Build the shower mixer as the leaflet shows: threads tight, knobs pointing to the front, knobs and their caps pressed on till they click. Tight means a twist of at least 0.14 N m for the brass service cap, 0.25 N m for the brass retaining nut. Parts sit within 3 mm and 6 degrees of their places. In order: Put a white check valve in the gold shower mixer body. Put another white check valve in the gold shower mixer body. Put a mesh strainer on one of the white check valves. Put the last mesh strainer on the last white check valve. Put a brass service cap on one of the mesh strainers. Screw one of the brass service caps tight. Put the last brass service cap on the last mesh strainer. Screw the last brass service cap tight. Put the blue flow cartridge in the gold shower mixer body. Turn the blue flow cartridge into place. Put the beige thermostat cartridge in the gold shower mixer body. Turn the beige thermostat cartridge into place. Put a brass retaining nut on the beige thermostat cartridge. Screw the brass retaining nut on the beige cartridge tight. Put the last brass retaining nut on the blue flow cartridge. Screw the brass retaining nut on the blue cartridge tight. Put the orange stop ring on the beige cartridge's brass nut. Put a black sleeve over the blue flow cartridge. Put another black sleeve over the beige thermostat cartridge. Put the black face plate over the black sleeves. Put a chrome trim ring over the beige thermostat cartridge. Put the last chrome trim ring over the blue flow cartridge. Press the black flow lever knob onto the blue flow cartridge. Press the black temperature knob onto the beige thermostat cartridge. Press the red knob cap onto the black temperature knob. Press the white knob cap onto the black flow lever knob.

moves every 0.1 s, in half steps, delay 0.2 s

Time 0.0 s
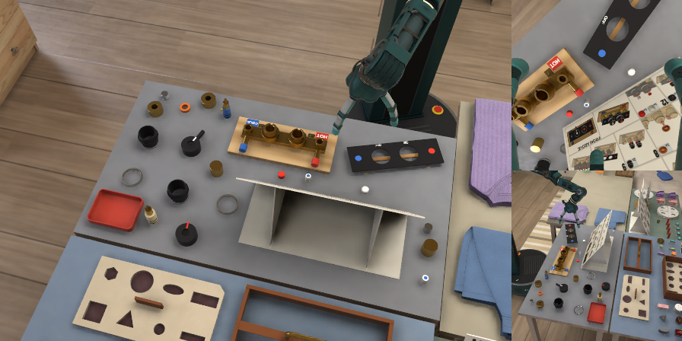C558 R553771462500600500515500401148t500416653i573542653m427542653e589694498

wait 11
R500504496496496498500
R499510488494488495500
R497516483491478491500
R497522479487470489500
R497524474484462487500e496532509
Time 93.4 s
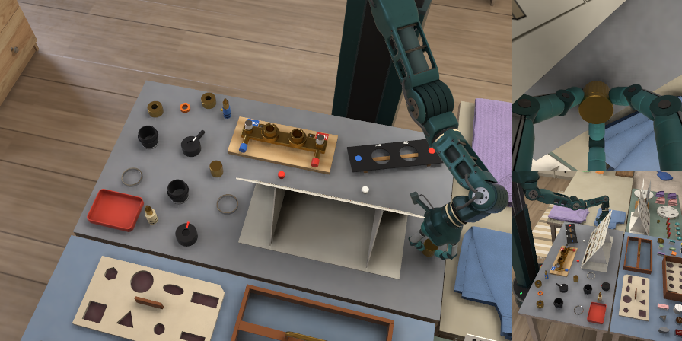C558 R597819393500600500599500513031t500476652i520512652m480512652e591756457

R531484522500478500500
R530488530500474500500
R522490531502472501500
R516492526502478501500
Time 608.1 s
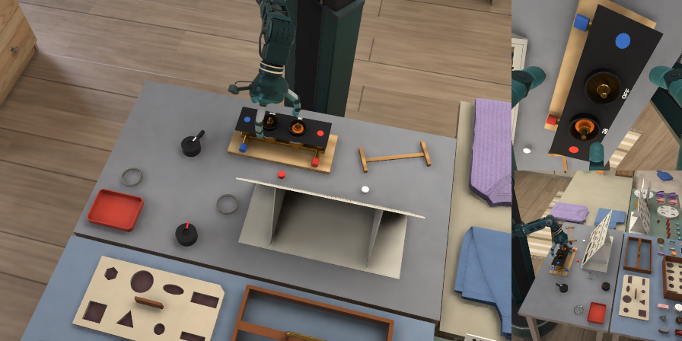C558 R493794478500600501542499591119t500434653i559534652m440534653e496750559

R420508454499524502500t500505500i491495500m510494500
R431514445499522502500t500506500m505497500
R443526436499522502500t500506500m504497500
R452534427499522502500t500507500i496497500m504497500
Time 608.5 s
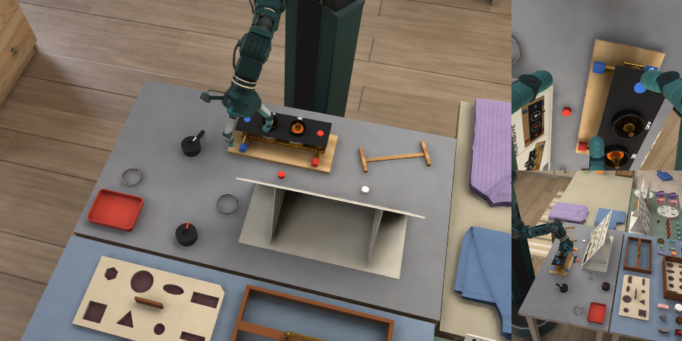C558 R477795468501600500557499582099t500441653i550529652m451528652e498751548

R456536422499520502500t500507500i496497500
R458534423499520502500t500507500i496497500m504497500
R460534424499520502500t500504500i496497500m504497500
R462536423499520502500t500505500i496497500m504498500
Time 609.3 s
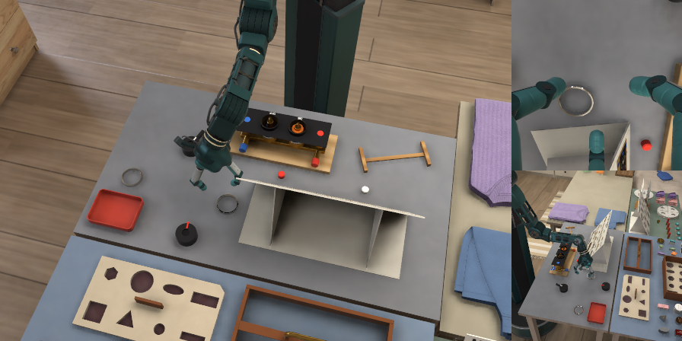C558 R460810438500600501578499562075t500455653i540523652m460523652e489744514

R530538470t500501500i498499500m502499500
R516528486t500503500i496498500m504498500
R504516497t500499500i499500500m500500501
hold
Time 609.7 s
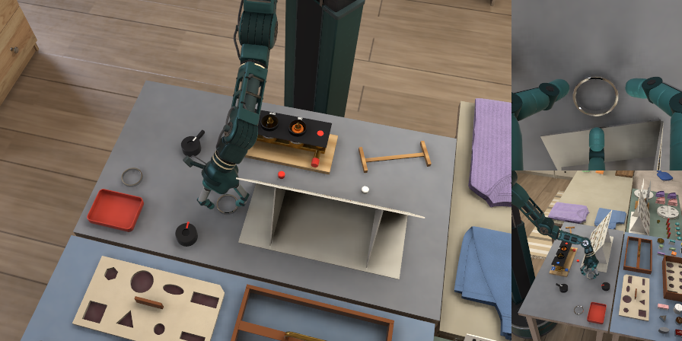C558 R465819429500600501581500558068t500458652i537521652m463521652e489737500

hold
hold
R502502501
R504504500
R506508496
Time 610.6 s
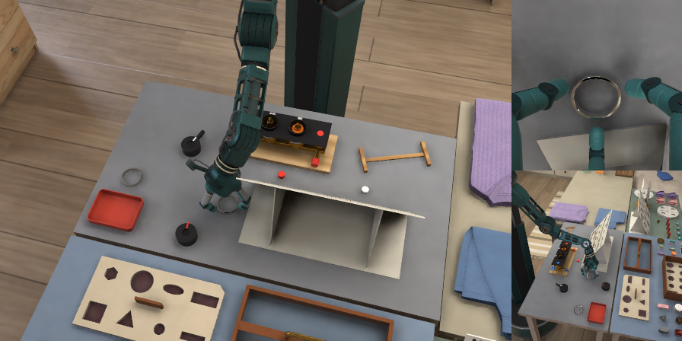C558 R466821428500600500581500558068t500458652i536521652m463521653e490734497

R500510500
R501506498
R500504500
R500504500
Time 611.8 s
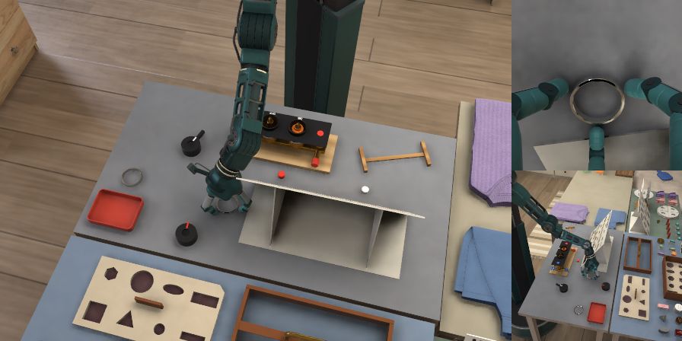C558 R466824428500600500581500558068t500458652i536521652m464521653e489732493

hold
R499500502t500502500i498499500m502499500
Rt500505500i496498500m504498500
hold
Rt500505500i496498500m503498500
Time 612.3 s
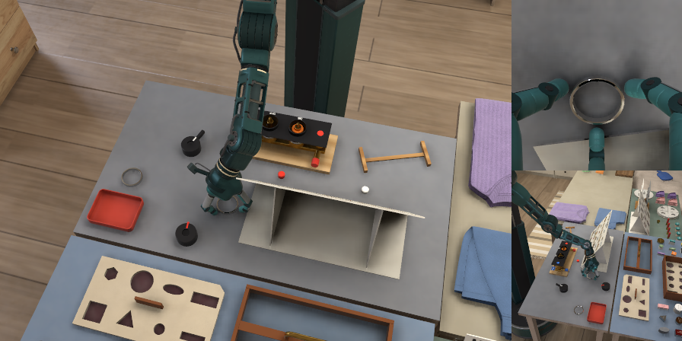C558 R466824428500600500581500558067t500458652i536521652m464521652e489732494

Rt500505500i496498500m504498500
hold
Rt500501500i500500501m500500501
Rt500503499i496498499m504498499
Rt500507498i491495497m508495498
hold
Ri491495498m509495498
hold
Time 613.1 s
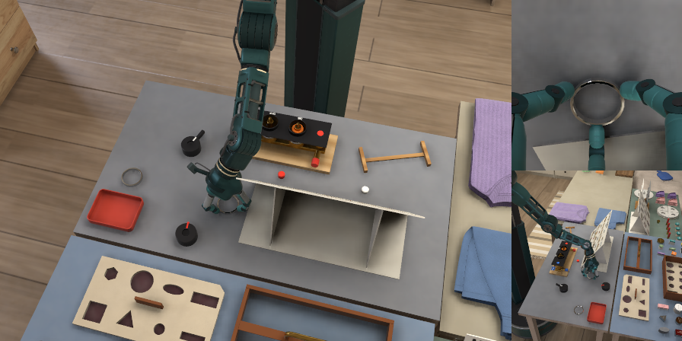C558 R466824428500600500581500558056t500465652i531518652m468518652e489732494

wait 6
R500496500
R500492500
R500488500
R497486501
R496486500
R495486502
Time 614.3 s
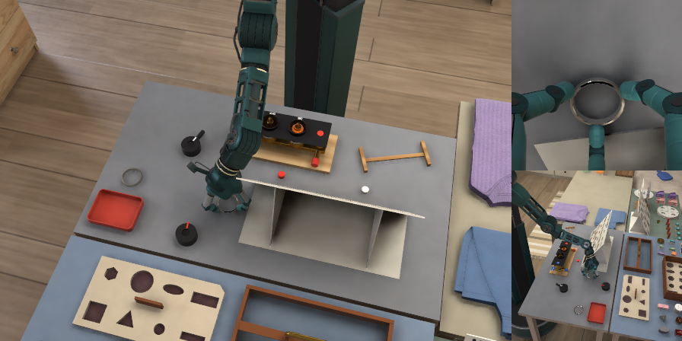C558 R466823428500600500581500558056t500465652i531518652m468518652e490733495

R493488501
R495490502
hold
R498496499
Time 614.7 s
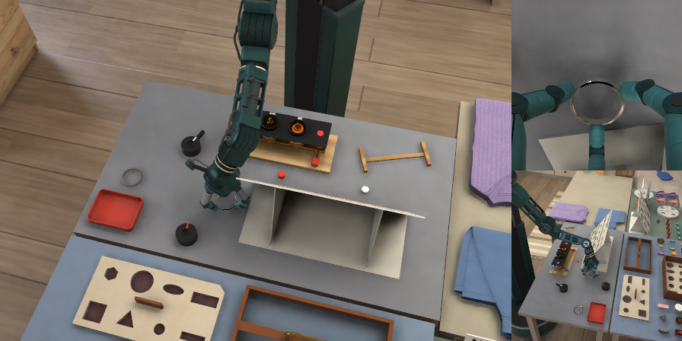C558 R465820428500600500581500558056t500465652i531518652m468518652e489735498

hold
hold
hold
R495496506
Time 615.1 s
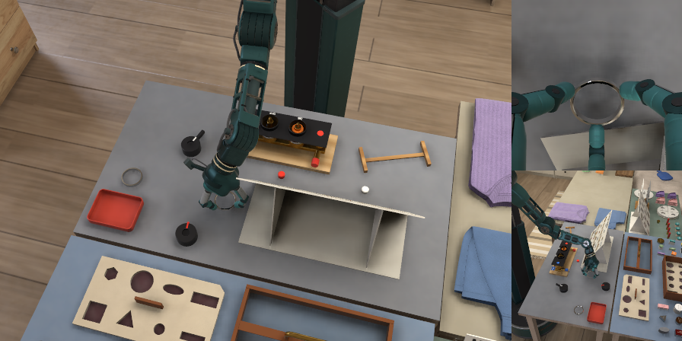C558 R465819428500600500581500558056t500465652i531518652m468518652e489735498

R488488514
R479476525
R471466535
R473462545500498500500
R482460549500496500500
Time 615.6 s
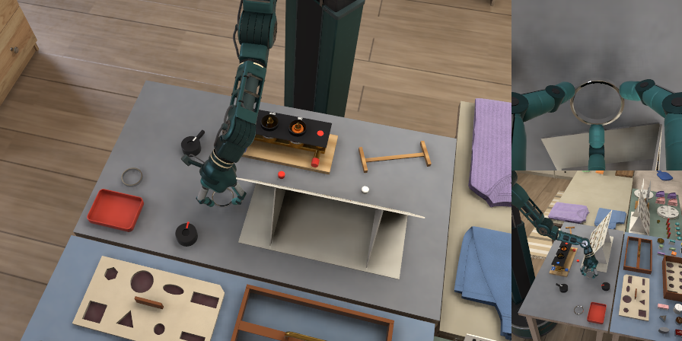C558 R462817430500600500581500558056t500465652i531518652m468518652e489738502

R505460552500494500500
R524464555503494499500
R533468555503494499500
R536468554500494500500
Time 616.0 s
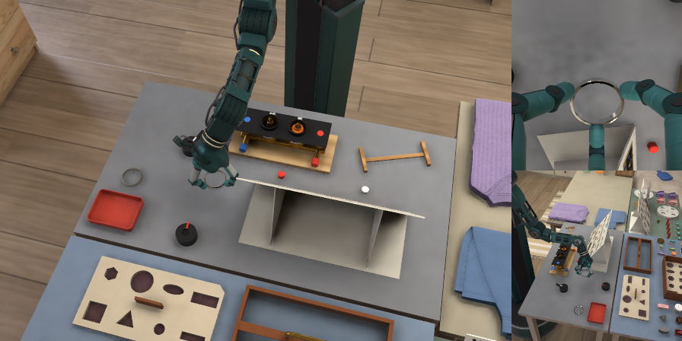C558 R459809440500600499580501560056t500465652i531518652m468518652e490744515

R535468555500494500500
R538468555501494498500
R544474546503494499500
R552482539503494499500
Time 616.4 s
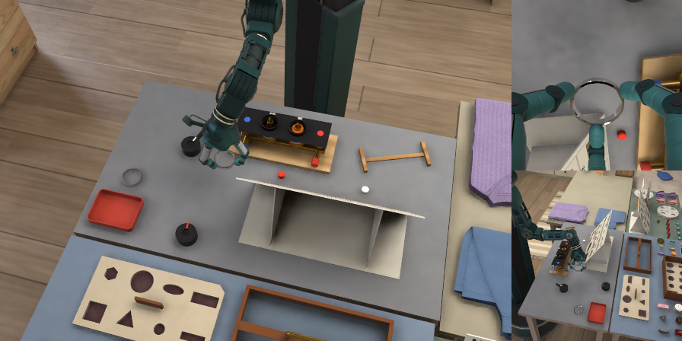C558 R466802452499600500577501564055t500465652i531518652m468518652e494749528

R561488530
R568490525500496500500
R572492522
R572492522501496498500
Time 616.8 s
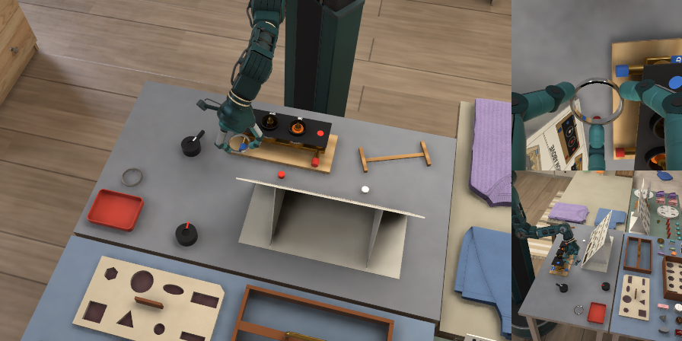C558 R476797461500600500575500567055t500465652i531518652m468518652e497750537

R572492522
R570492521501496498500
R571494524
R569496528
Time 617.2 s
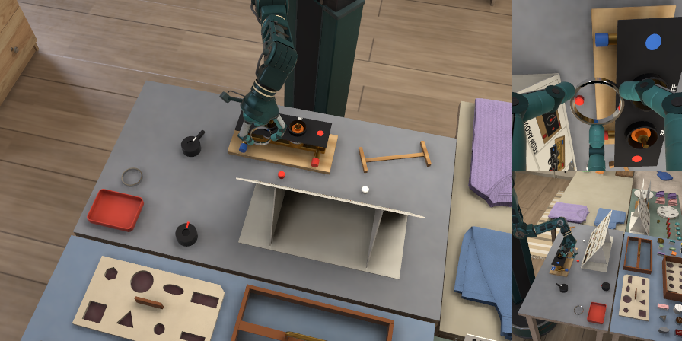C558 R491795465500600500573500568055t500465652i531518652m468518652e498751542

R567500531500498500500
R565502530501496498500
R555510528
R541518521
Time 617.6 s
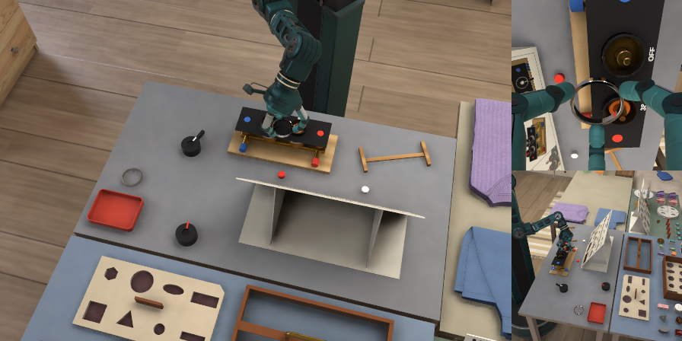C558 R506794471499600500572501570055t500465652i531518652m468518652e498751545

R521522511
R507520504
R500514500
hold
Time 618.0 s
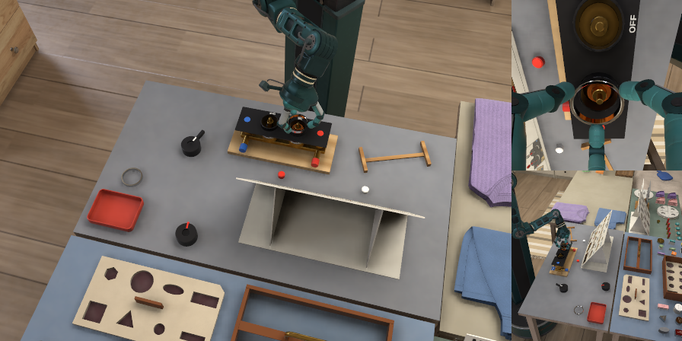C558 R515797476500600500571500570055t500465652i531518652m468518652e498751546

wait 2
R500500500
R501502503
R501504503
R501506503
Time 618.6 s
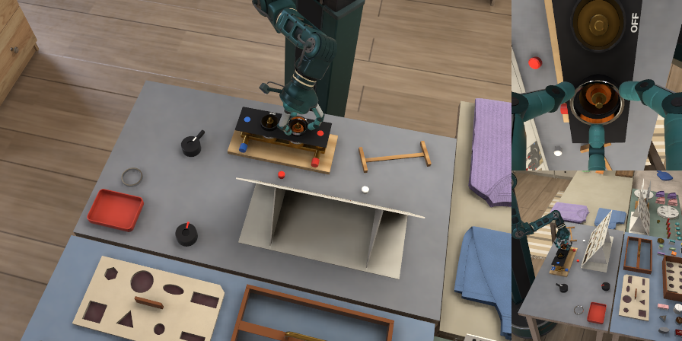C558 R515799476500600500571500571055t500465652i531518652m468518652e498751546

hold
hold
R500500500
hold
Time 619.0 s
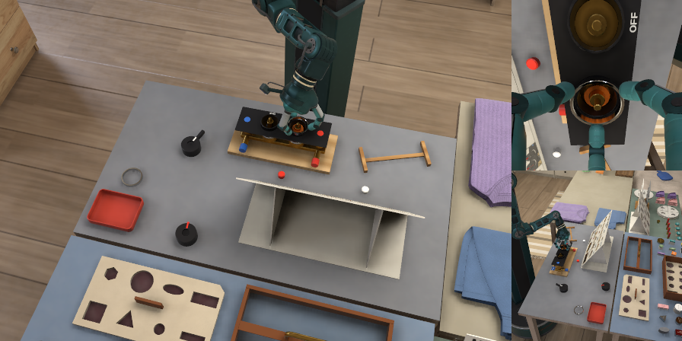C558 R515800476500600500571500570055t500465652i531518652m468518652e498751547

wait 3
R500502500
R500506500
R499506502
R499506502
R500504500
R503506499
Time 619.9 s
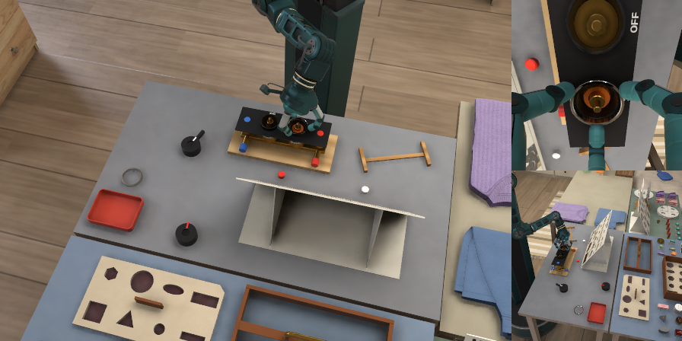C558 R515801476500600500571500571055t500465652i531518652m468518652e497751547

R503506499
R500506500
R498504499
R500506500
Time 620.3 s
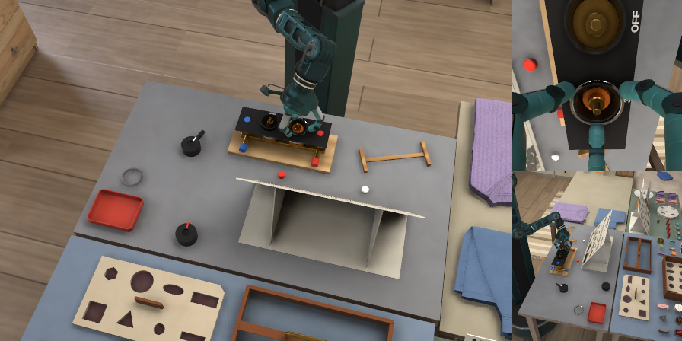C558 R515802476500600500571500571055t500465652i531518652m468518652e497751547

R500506500
R500500500
hold
R500500500
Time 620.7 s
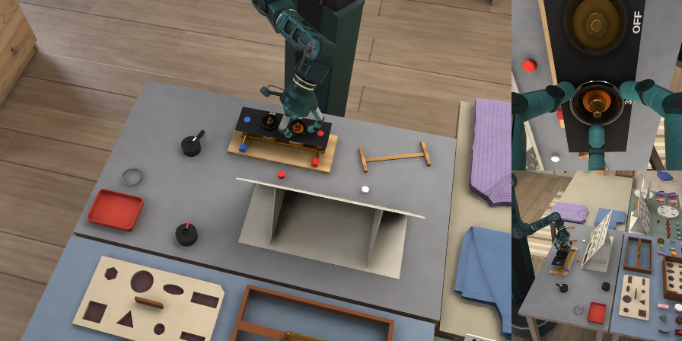C558 R515803476500600500571500570055t500465652i531518652m468518652e497751547

hold
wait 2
Rt500505499
Rt500502500i496498499m504498499
Rt500499500i501500500m499500500
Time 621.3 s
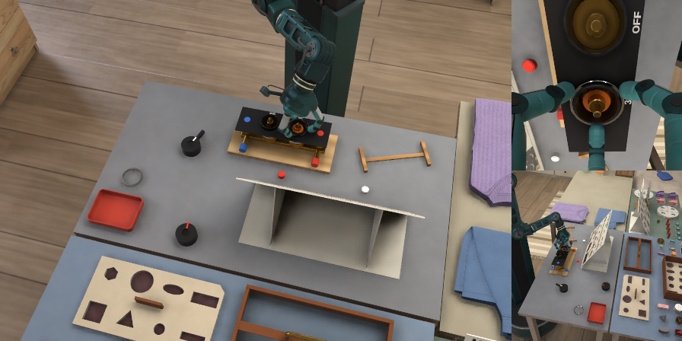C558 R515803476500600500571500571058t500464652i532518652m467519652e497751547

hold
Rt500498500i502501500m498501500
Rt500498500i502501500m498501500
Rt500496500i504502500m497502500
hold
Rt500497500
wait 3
R500488500
R498474499
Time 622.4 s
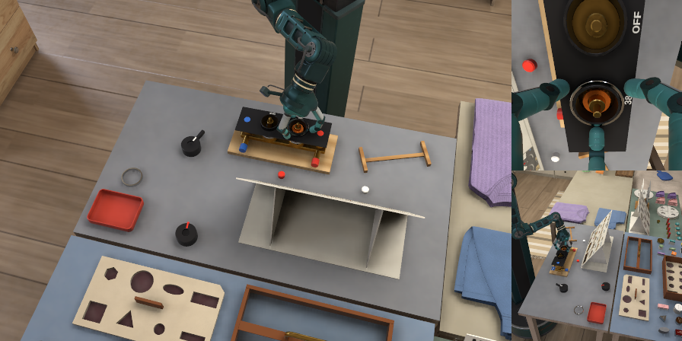C558 R515803476500600500571500571067t500459652i536521652m464521652e497751547

R490458497499504502500
R476450495499506502500
R452464489500508500500
R428484484500510500500
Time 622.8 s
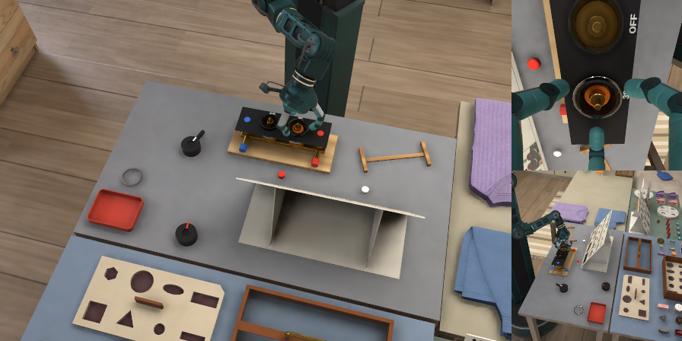C558 R514798476500600500571500570067t500459652i536521652m464521652e498751547

R415498482502510501500
R411500480502510501500
R410500479499510502500
R409500481499510502500
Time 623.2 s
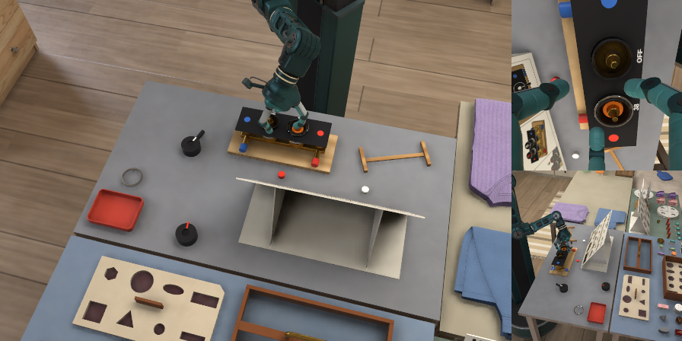C558 R501793473500600500576500565067t500459652i536521652m464521652e498751546

R406500482499510502500
R406500482499510502500
R408502483499512502500
R409504481499512502500
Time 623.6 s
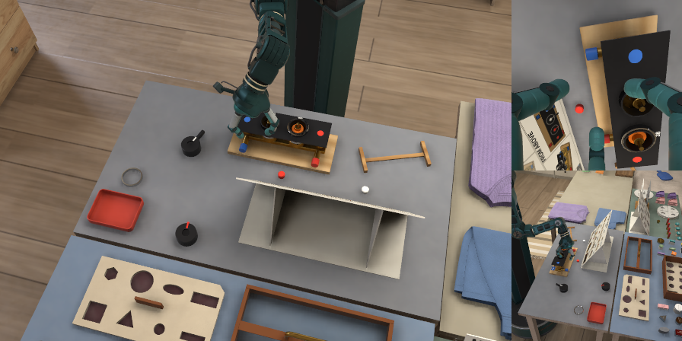C558 R482793469500600500580499560067t500459652i536521652m464521652e497751543

R411504482499512502500
R411504480499512502500
R410506479499510502500
R410508479499510502500
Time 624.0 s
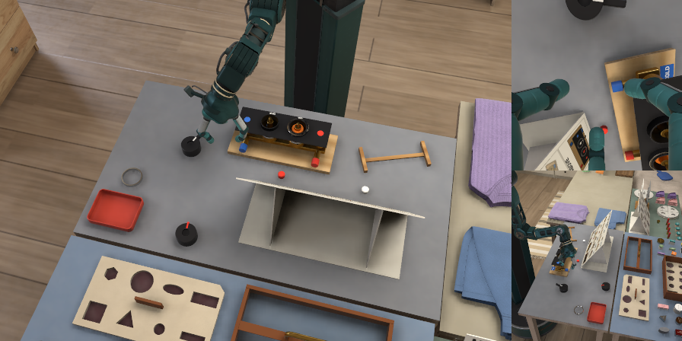C558 R463794465500600500585500553067t500459652i536521652m464521652e495750536

R407506480499512502500
R407506480499512502500
R407506480499512502500
R410506479500510500500t500499500
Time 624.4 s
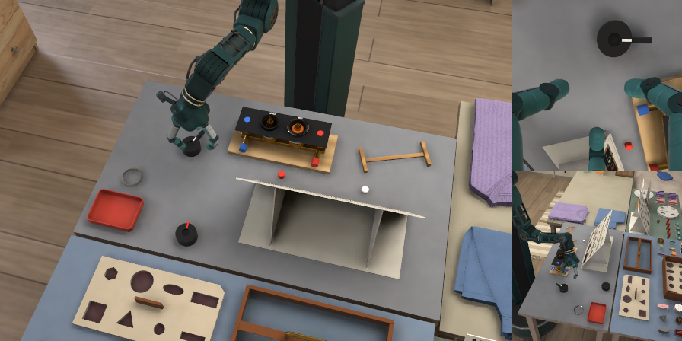C558 R444796461500600500589500546067t500459652i536521652m464521652e488748527

R410504479500510500500
R411502480499512502500
R411502480499512502500
R413504481499512502500
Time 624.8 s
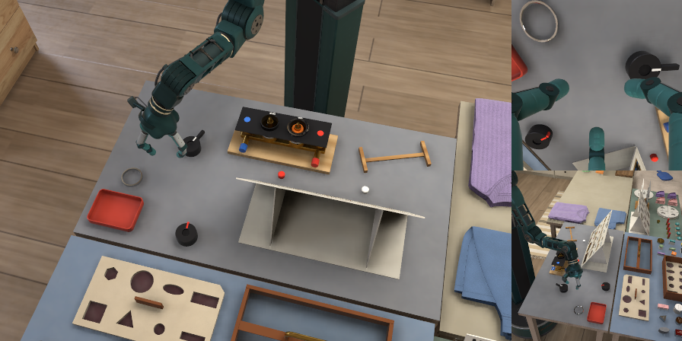C558 R425797456501600500592499539067t500458652i536521652m464521652e478743517

R415504482499510502500
R423506484499510502500
R442502487499508502500
R462502490
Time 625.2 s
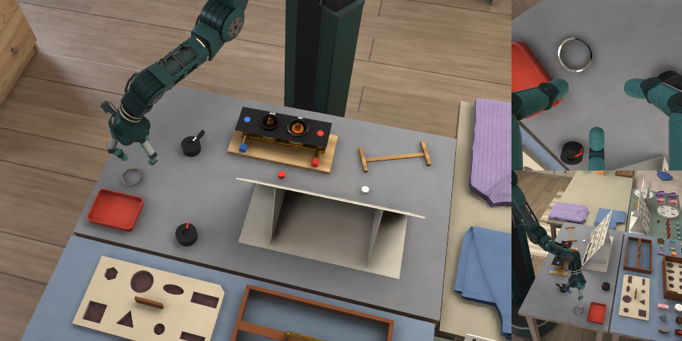C558 R407798452501600500595499531067t500458652i536521652m464521652e465735508

R482500496
hold
hold
hold
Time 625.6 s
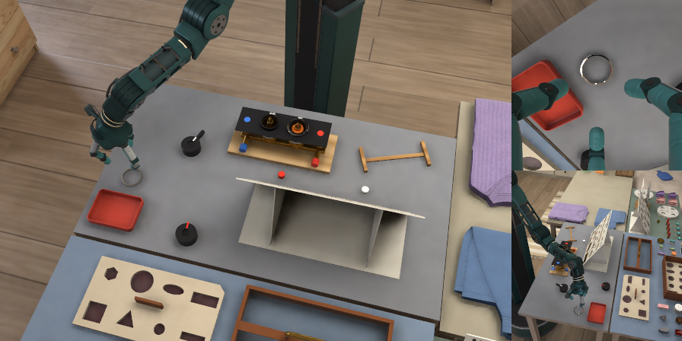C558 R397798450500600500596500527067t500458652i536521652m464521652e458727503

hold
R500510500e501508498
R500524500e501522498
R500540500e499534497
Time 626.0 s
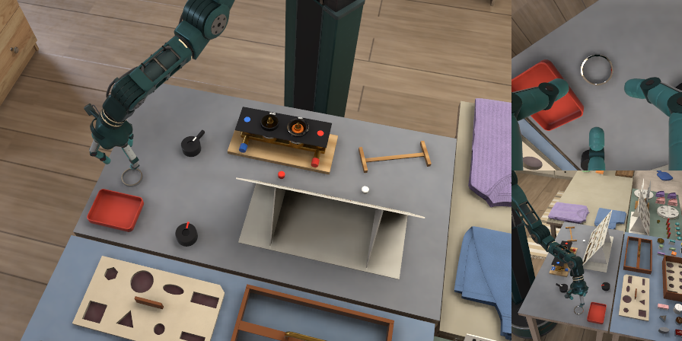C558 R398798450500600500596500527067t500458652i536521652m464521652e458728503

R500552500e497538496
R500548500e499540497
R500542500e499540497
R500538500e501540498
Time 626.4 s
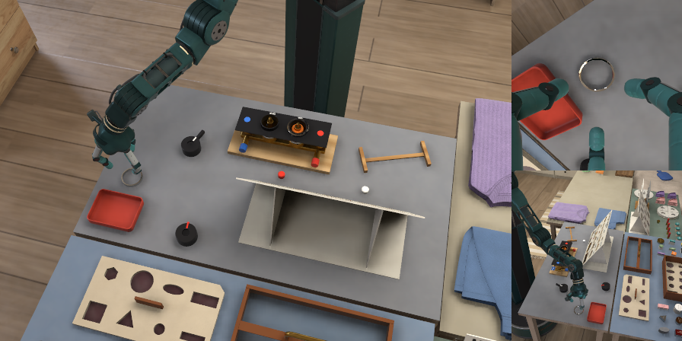C558 R398806450500600500596500527067t500458652i536521652m464521652e458733503

R500538500e501540498
R500538500e501542498
R500536500e500542500
R500526500e504542502
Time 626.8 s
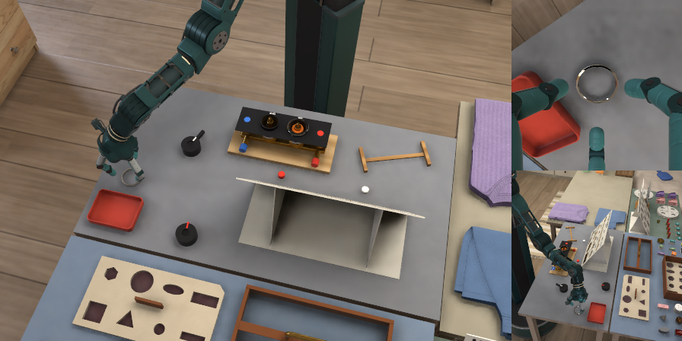C558 R398815450500600500596500527067t500458652i536521652m464521652e458741503

hold
hold
hold
hold
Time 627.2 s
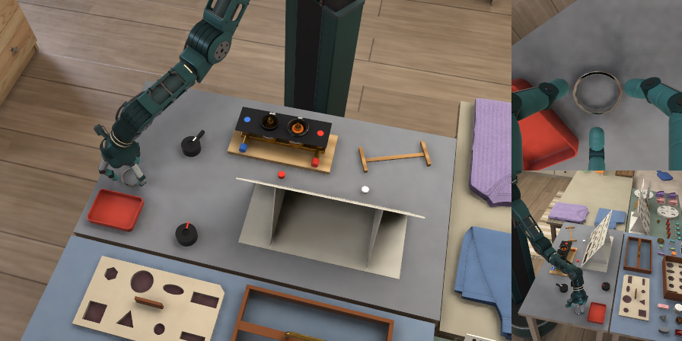C558 R398820450500600500596500527067t500458652i536521652m464521652e458749503

hold
R500502500
R499506502
R498510504
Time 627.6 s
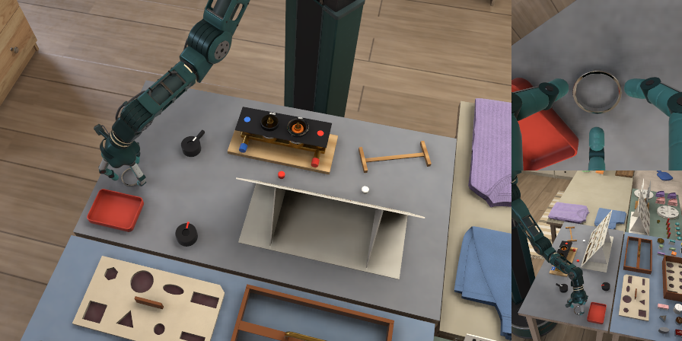C558 R398820450500600500596500527067t500458652i536521652m464521652e458749503

R498512504
R499512502
R502512501
R500510500
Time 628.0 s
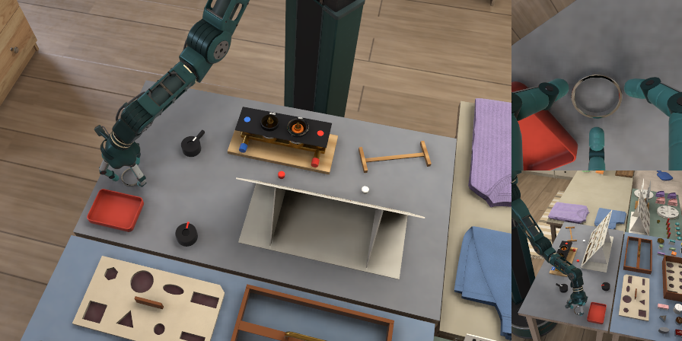C558 R397822450500600500596500527067t500458652i536521652m464521652e458749503

R500508500
hold
R500504500
R500504500
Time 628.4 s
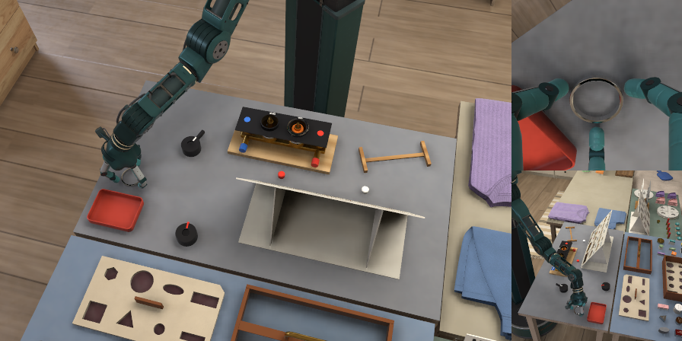C558 R397824451500600500596500527067t500458652i536521652m464521652e457748503

R500504500
R500504500
R498506499
R500500500
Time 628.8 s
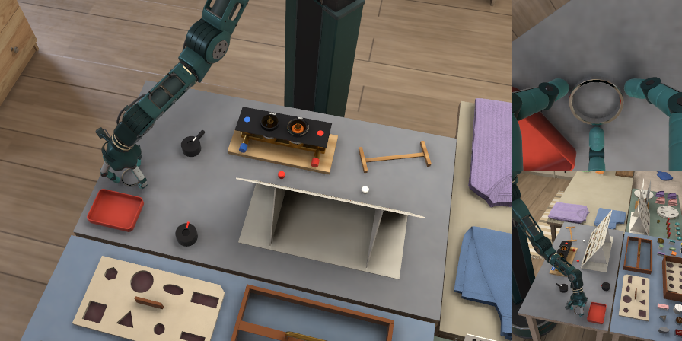C558 R397824451500600500596500527067t500458652i536521652m464521652e457748502

hold
hold
hold
hold
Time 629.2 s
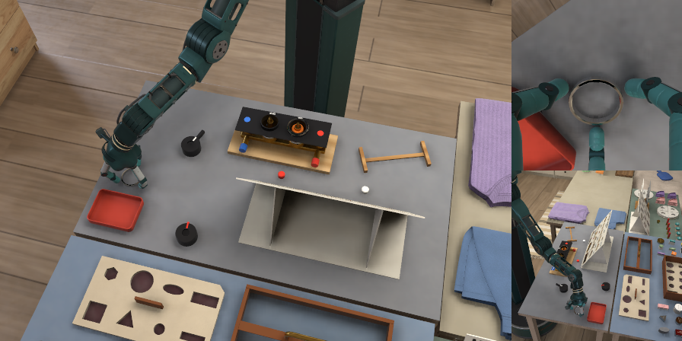C558 R397824451500600500596500527068t500458652i537521652m464521652e457748502

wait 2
Rt500503500i498499500m502499500
Rt500505500i496498500m504498500
hold
Rt500505500i496498500m504498500
Rt500505500i496498500m504498500
Rt500505500i496498500m504498500
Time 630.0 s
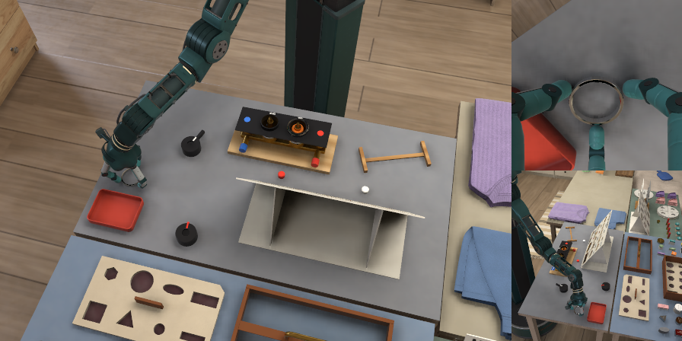C558 R397824451500600500596500527061t500462652i534520652m467519652e457748502

Rt500499500i496498500m501500500
Rt500503499i496498499m504498499
Rt500506498i492495498m508495498
Rt500508498i492495497m509495497
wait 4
